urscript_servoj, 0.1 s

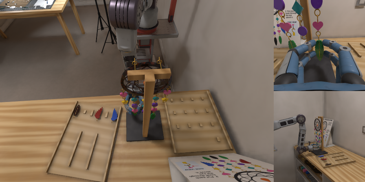R joints 17 71 120 -17 -100 87, 840 -113 914, 100 0 -1, 0 -100 0, 15, tips 18 -16 146, 18 16 146, -18 18 146, -18 -17 146. Torso joints 513. Base. Camera 1146 -105 1551, -56 1 -83, 6 100 -2
servoj([0.2984, 1.2382, 2.0918, -0.2987, -1.7435, 1.5198])
rq_move(224)
set_thumb([0.018, -0.016, 0.146])
set_index([0.018, 0.016, 0.146])
set_middle([-0.018, 0.018, 0.146])
set_ring([-0.018, -0.017, 0.146])
set_torso([0.513])
set_base([0.000, 0.000, 0.0000])

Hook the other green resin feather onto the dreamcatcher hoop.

servoj([0.2964, 1.2401, 2.0773, -0.3063, -1.7393, 1.5167])
rq_move(254)
set_thumb([0.018, -0.014, 0.145])
set_index([0.018, 0.014, 0.145])
set_middle([-0.018, 0.013, 0.145])
set_ring([-0.018, -0.012, 0.145])
